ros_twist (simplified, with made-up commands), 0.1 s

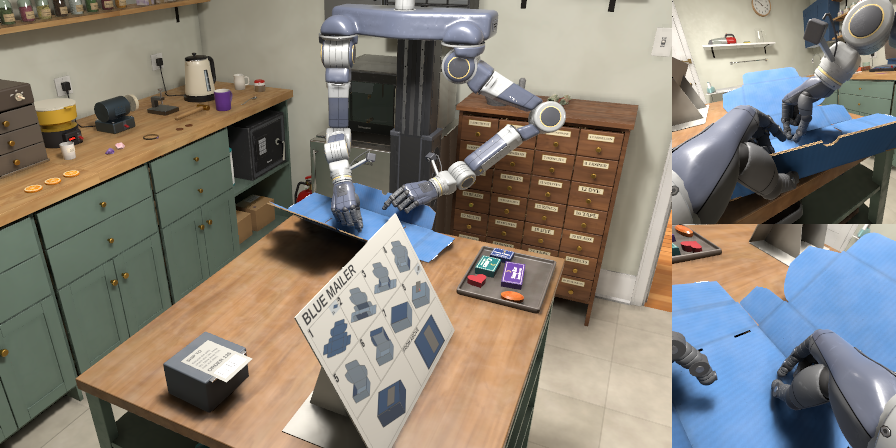R 428 44 901, -11 33 -94, 95 32 -1, 0, tips 17 37 123, 16 58 125, 7 44 74, -10 40 66, -21 39 59. L 333 106 935, 28 -66 -70, -86 15 -49, 28, tips 12 -18 124, 16 -79 126, 6 -44 74, -10 -40 66, -21 -39 60. Base. Camera 1811 742 1685, -78 -44 -45, -48 88 -2

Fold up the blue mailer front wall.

right_twist: {linear: {x: 0.000, y: 0.000, z: 0.000}, angular: {x: 0.00, y: 0.00, z: 0.00}}
right_gripper: {position: 0.037}
right_thumb: {thumb_x: 0.000, thumb_y: 0.000, thumb_z: 0.000}
right_index: {index_x: 0.000, index_y: 0.000, index_z: 0.000}
right_middle: {middle_x: 0.000, middle_y: 0.000, middle_z: 0.000}
right_ring: {ring_x: 0.000, ring_y: 0.000, ring_z: 0.000}
right_little: {little_x: 0.000, little_y: 0.000, little_z: 0.000}
left_twist: {linear: {x: 0.025, y: -0.022, z: 0.058}, angular: {x: 0.05, y: 0.01, z: -0.29}}
left_gripper: {position: 0.012}
left_thumb: {thumb_x: 0.007, thumb_y: 0.003, thumb_z: 0.012}
left_index: {index_x: 0.000, index_y: 0.000, index_z: 0.000}
left_middle: {middle_x: 0.000, middle_y: 0.000, middle_z: 0.000}
left_ring: {ring_x: 0.000, ring_y: 0.000, ring_z: 0.000}
left_little: {little_x: 0.000, little_y: 0.000, little_z: 0.000}
cmd_vel: {linear: {x: 0.000, y: 0.000}, angular: {z: 0.00}}
